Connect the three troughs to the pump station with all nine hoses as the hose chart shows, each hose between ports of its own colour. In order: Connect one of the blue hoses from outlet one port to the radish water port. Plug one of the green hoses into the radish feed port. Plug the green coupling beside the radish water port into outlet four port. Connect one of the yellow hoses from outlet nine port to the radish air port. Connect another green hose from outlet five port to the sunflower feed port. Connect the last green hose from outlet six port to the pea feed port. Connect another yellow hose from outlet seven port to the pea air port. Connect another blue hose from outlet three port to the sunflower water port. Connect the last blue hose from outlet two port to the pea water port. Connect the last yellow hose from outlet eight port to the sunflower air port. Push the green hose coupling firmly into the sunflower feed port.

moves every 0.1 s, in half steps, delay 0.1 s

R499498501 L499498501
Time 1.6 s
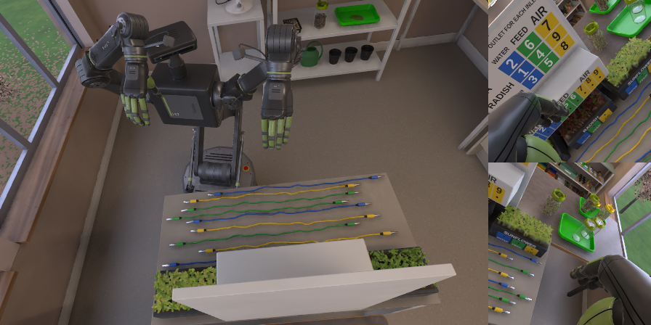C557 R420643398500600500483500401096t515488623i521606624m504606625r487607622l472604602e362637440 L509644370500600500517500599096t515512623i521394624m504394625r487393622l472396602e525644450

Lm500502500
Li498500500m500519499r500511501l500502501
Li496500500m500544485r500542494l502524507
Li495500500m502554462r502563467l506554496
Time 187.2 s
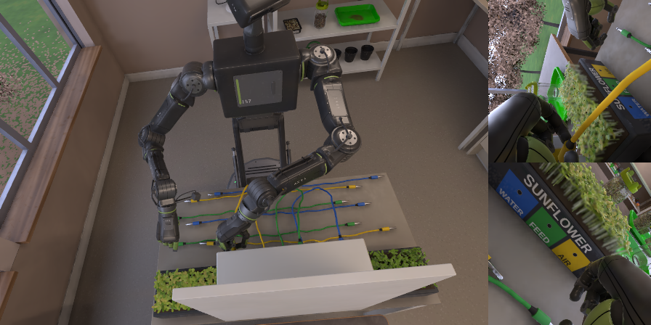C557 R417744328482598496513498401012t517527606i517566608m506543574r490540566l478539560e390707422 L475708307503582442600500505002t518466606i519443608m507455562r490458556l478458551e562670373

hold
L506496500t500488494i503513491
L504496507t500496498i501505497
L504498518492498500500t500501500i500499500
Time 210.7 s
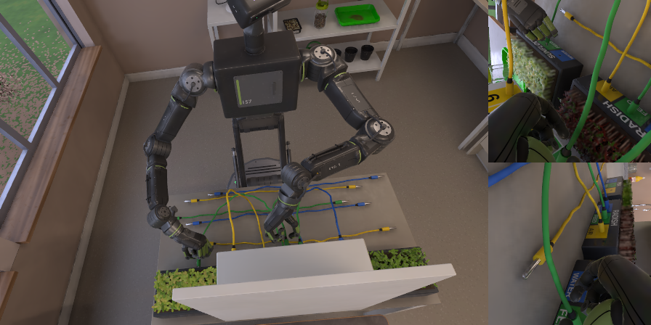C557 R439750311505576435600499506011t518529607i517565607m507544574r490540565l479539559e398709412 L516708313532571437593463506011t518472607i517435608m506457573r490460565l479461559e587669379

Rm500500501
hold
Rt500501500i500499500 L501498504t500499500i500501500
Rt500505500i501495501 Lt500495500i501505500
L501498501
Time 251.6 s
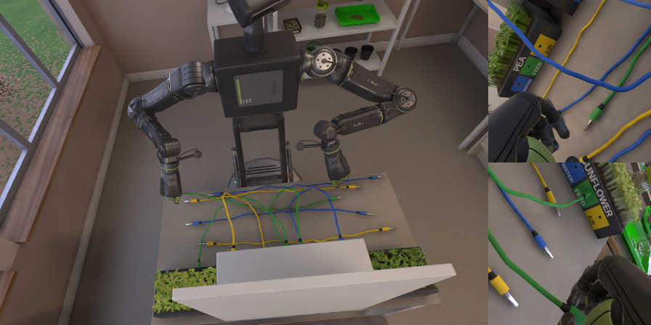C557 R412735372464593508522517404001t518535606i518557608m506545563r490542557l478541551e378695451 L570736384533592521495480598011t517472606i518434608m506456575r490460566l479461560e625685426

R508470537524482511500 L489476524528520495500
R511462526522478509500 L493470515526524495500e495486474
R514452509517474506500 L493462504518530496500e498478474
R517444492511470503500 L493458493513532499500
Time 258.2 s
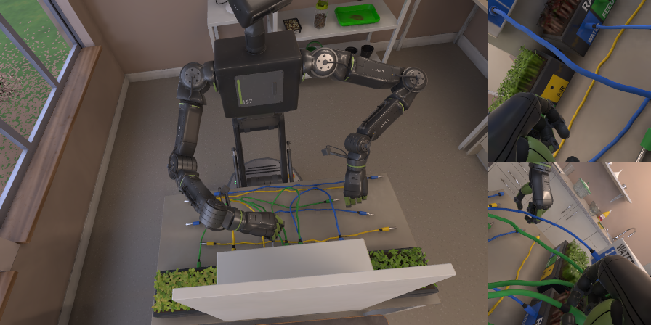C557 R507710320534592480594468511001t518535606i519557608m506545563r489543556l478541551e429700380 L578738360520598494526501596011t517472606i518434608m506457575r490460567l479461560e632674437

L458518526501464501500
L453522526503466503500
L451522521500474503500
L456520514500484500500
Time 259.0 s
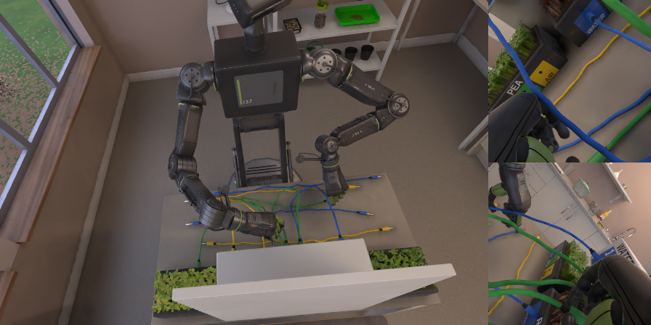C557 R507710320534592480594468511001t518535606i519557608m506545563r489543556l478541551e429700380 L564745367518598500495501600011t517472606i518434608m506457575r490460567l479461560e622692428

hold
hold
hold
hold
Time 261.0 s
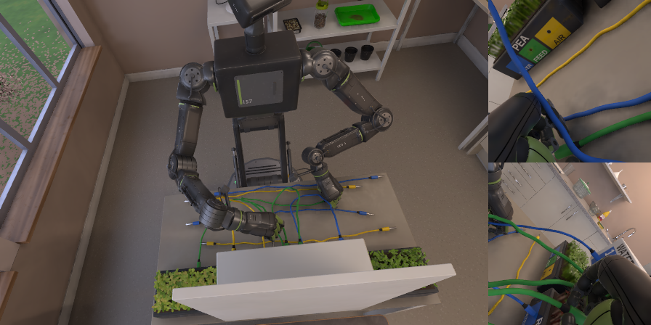C557 R507710320534592480594468512001t518535606i519557608m506545563r489543556l478541551e429700380 L564760369519598502458506590011t517472606i518434608m506457575r490460567l479461560e612706427

hold
Lt501501501
hold
Lt502501502
hold
Li499500500
Lt501496501i500505500
Rt503517491i504482487 L500500503
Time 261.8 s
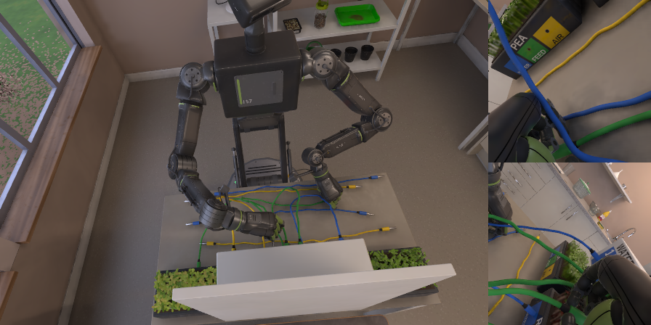C557 R507710320534592480594468511001t518535606i519557608m506545563r489543556l478541551e429700380 L564761368518598502458506590011t517472606i517434608m506457575r490460567l479461560e612706427

L501496501i501505500
L500494500t501497500i501505500
L500496500i501505500
Lt500502500i500501500
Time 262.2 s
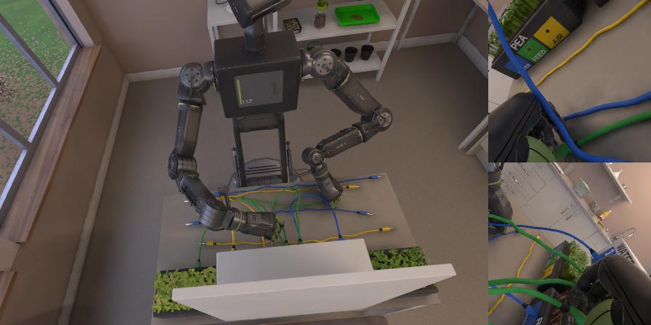C557 R507710320534592480594468511001t518534606i519557608m506545563r489543556l478541551e429700380 L564760368519598502458506591004t517468607i518440608m506457574r490460567l479461560e612706427

Lt501496497i501506496m500500498r500500498l500500499
Lt501488493i502512492m500500497r500500497l500500497
L499496501t502483490i503515490m500500497r500500497l501500497
L499488501t501485492m500500497r500500497
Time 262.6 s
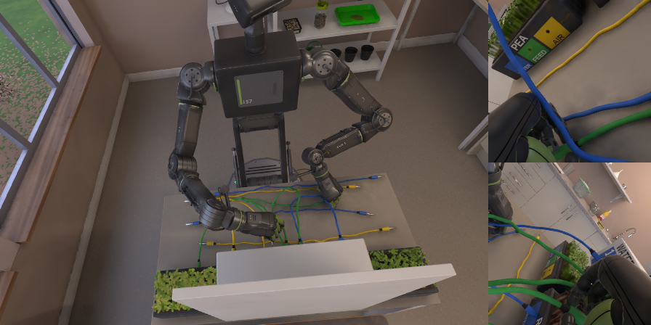C557 R507710320534592480594468512001t518534606i519557608m506545563r489543556l478541551e429700380 L564760368519598502458506591002t518467605i518443607m506457573r490460565l479461559e612706427

L499480501501502499500t502484493i504517490m500500497r500500497l501499497
L499474501503508497500m500500497r500500497
L496470501504514496500m500500497r500500497l500500498
L496472501507518496500m500500497r500500497l500500498
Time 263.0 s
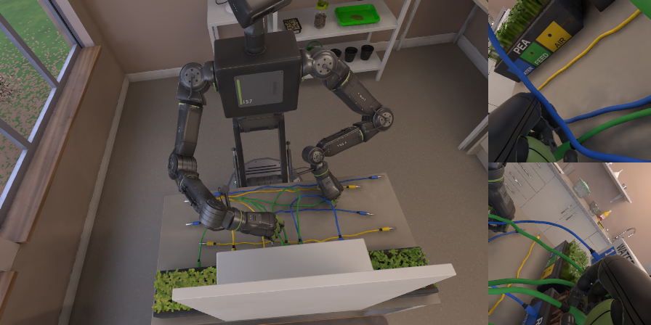C557 R507710320534592480594468511001t518534606i519557608m506545563r489543556l478541551e429700380 L564757368520598503460505592000t518465605i518443608m506457569r490460561l479460555e613705426

L497478500507518496500
L497488500i504517488m500500497r500499498l500499498
hold
hold
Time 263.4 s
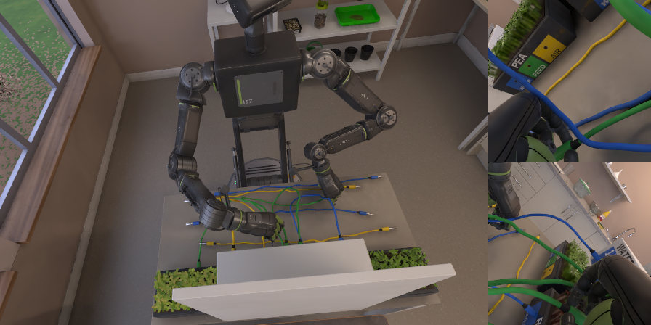C557 R507710320534592480594468511001t518534606i519557608m506545563r489543556l478541551e429700380 L564753368523597504471503596000t518465605i518443608m506456565r491460558l479460553e614702425

Lt501485492m500499499r499499499l500499499
R497496506 L498496504500502500500e503492494
R492480521493506501500 L498482516503510497500
R485460542487514504500 L498468530507518496500m500499499r500499499
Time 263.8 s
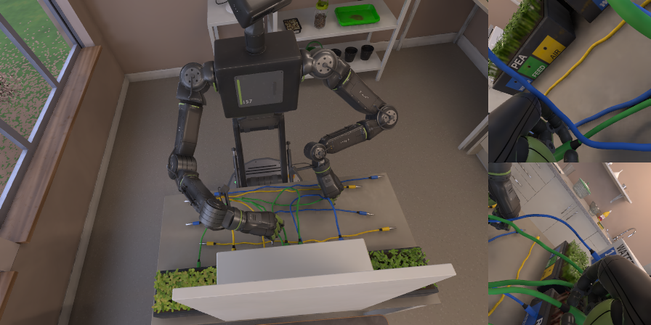C557 R507709320533592480594468511001t518534606i519557608m506545563r489543556l478541551e429700380 L564752369523597504473502596001t518465605i518443608m506456563r490459557l478458551e615701425

R477446560483520508500 L497456544511524495500
R470444570483524511500e454506524 L497452549517526495500
R467450570487526510500 L499454548523524495500
R464458564490526510500 L500460544528522495500
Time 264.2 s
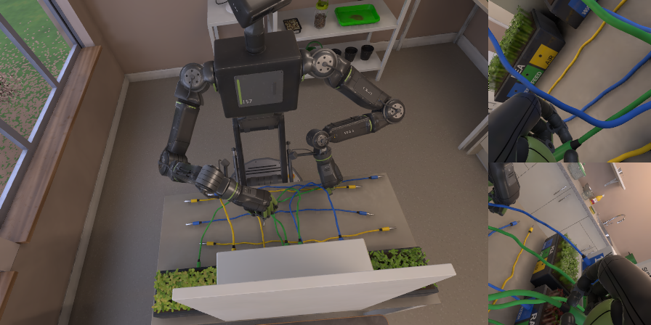C557 R501698333523590464597475499001t518534606i519557608m506545563r489543556l478541551e419702385 L563743378528596509490493599001t518465605i518443608m506455562r490458556l478458551e619696426

R462468558493524510500 L500466535531520495500
R462474556497522508500 L501468530531518495500
R460478557500522508500 L502466526531516495500
R460478560500524511500 L507462521528518495500
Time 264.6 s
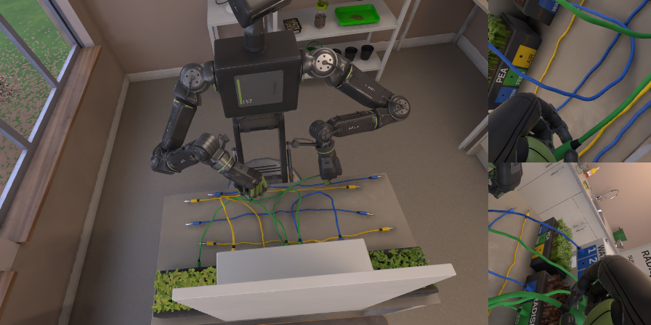C557 R493692345510589457597481483001t518534606i519557608m506545563r489543556l478541551e411701389 L564736386534591525504472596001t518465605i518443608m506455562r490458556l478458551e621691424

R460478560502524514500 L512456513526524495500
R463480557507522516500 L520448503520528495500e517448483
R468484550509518516500e495462474 L529440489511532497500e527432496
R472486540512514516500e491450473 L535436478503536500500e529436516
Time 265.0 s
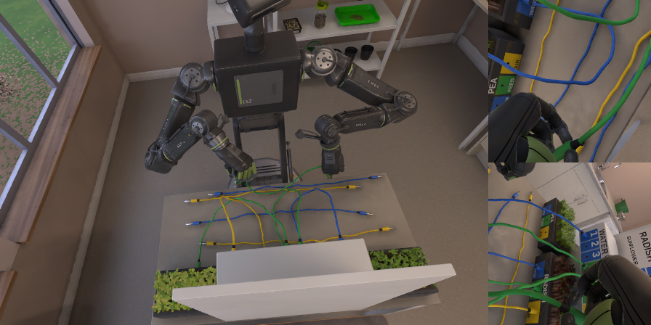C557 R484688357494591458594491466001t518534606i519557608m506545563r489543556l478541551e408696387 L568726388543584533520456587001t518465605i518443608m506455562r490458556l478458551e623684420

R481488529512510513500e494452476 L537442476496536501500
R488492519510506510500e496464482 L537450476491536503500
R498496510506500506500e497474489 L532462478489534505500
R506496500503496503500e496484493 L527470482487534507500
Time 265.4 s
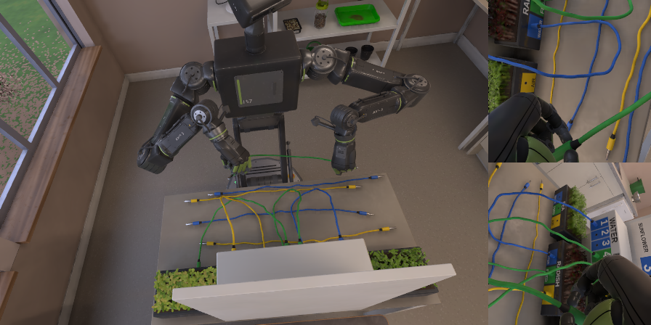C557 R480687363483592466592502460001t518534606i519557608m506545563r489543556l478541551e406687383 L577714382549586516544459580001t518465605i518443608m506455562r490458556l478458551e630671427

R510498493500492500500e500494497 L522478485486534508500
R515500486497490497500 L516484488484534509500t500485493i504517487r500499500
R519502479494490494500 L512492483484534509500
R520502475493488493500 L512496475484532512500
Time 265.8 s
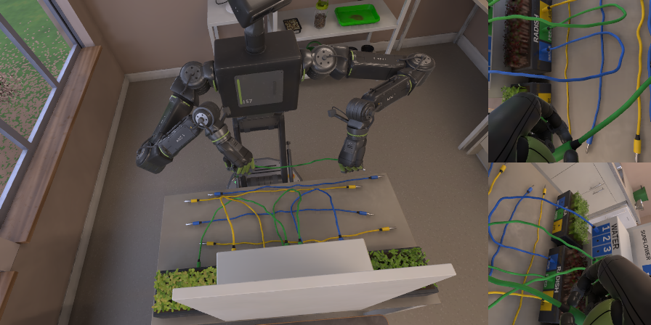C557 R483687360486592464594501465001t518534606i519557608m506545563r489543556l478541551e406686382 L581710377545589495565471570001t518465605i518443608m506455562r490457556l478458551e634662441

R523502472493486490500 L512498461484532512500
R525502471492484488500 L514502451484532512500
R526502467490484490500 L517506445484534512500
R526504467492484488500 L520508443484534512500
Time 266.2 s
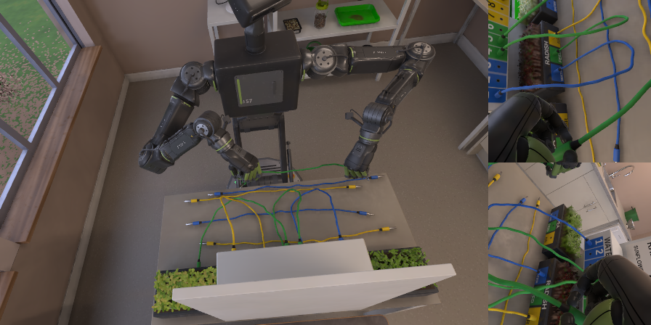C557 R489687354496591458597493476001t519534606i519557608m506545563r489543556l478541551e407689383 L584711367533591475583485554001t517465605i518443608m506455562r490457556l478458551e635657449

R528506465493482487500 L520514440487534512500
R528506463493482487500 L517520437488534511500
R531508457496480484500 L517532431491536511500
R531510454500478483500 L517546428496536507500
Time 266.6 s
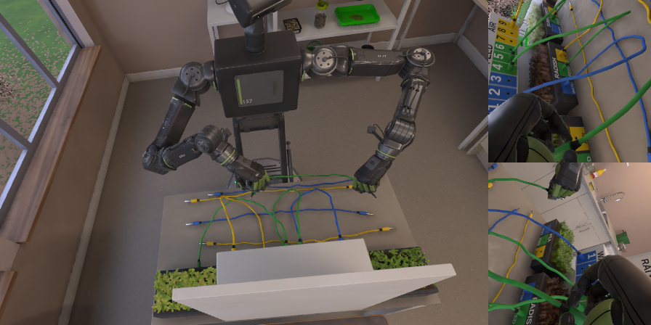C557 R496689345510588454598483489001t519534606i519557608m506545563r489543556l478541551e408692384 L588715352517590460594497533001t517465605i518443608m506455562r490457556l478458551e635660446

R530516450505478482500 L516562430501534504500
R525522445509476483500 L513576432507530502500
R520532443515476486500 L510586441513524502500
R514542440520476492500 L508592451514518500500
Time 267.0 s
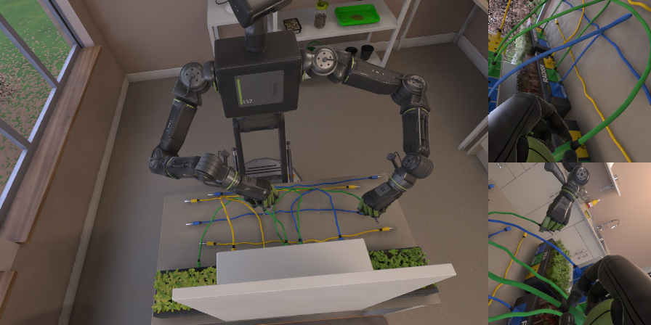C557 R504694333528588463596472505001t519534606i519557608m506545563r489543556l478541551e413696384 L591731337504592461600500510001t517465605i518443608m506455562r490457556l478458551e630674430

R509552442520478498500 L508592459516512499500
R504558449518480499500 L508588468513508499500
R501552466511488500500 L503570477507504499500
R501542480506494500500 L500550486504500499500t502486494i504518486
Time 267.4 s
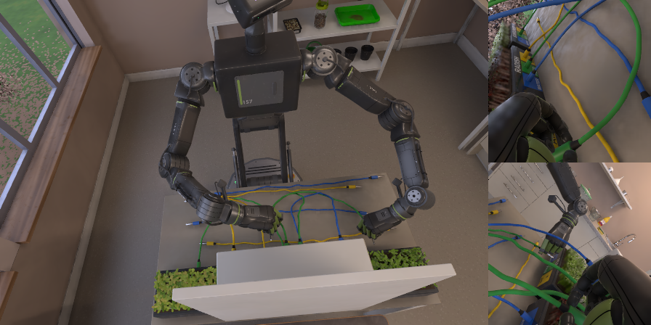C557 R506706321535592481593468515001t519534606i519557608m506545563r489543556l478541551e423695379 L593752328500596471600501501001t517465605i518443608m506455562r490457556l478458551e618686413

R499522493 L500522494
hold
R497498503
hold
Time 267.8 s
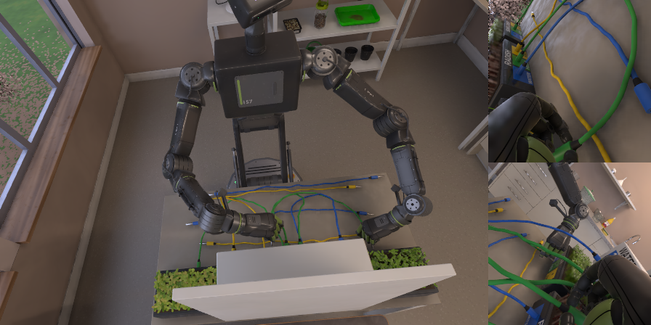C557 R507710320535592483593468517001t519534606i519557608m506545563r489543556l478541551e426696378 L593756327500596472600500501001t518465606i519443608m506455562r490457556l478458551e614689409

L499498501
hold
hold
hold
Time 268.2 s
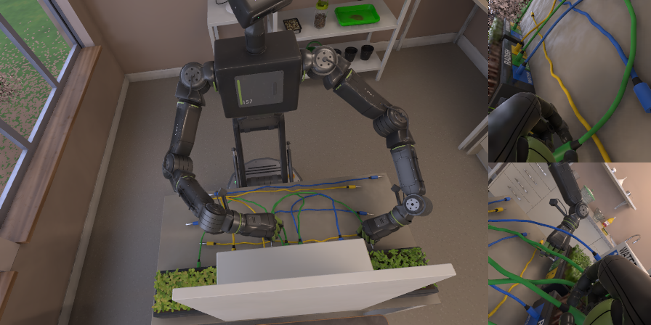C557 R507710319535592483593468516001t519534606i519557608m506545563r489543556l478541551e426696378 L593757327500596472600500501001t518465606i519443608m506455562r490457556l478458551e614689409

Rt500517491
hold
R499500496499496501500 L500498500
R503502489499490501500 L502500496
